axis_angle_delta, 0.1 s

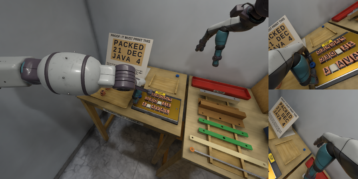R 685 -369 254, 0 0 -100, 100 0 0, 119, tips 21 -14 152, 30 130 154, 6 130 154. L 631 -49 26, -1 -1 -100, -92 39 1, 18, tips 24 -31 133, 25 -85 135, 9 -54 92. Base. Head -3 46. Camera 243 -4 490, 70 -3 -72, -5 -100 0

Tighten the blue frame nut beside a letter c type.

right position: 0.0 0.0 0.0; thumb: 0.0 0.0 0.0; index: 0.0 0.0 0.0; middle: 0.0 0.0 0.0
left position: 0.0 0.1 0.0; rotation: 0.06 -0.01 1.00 7.1; gripper: 1.8; thumb: 0.0 -0.1 0.0; index: 0.0 0.1 0.1; middle: 0.0 0.0 0.1
base: 0.0 0.0 0.0
